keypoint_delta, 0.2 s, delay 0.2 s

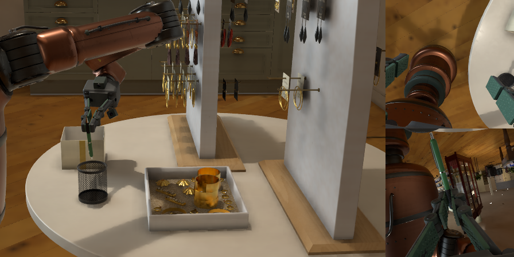R -261 524 1513, -9 29 -95, 100 0 -10, 8. L -568 479 1596, 0 100 0, 99 0 11, 138. Camera 749, 1 33 94, 100 -3 0

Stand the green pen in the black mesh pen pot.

R501564506508500500492500502 L500500500
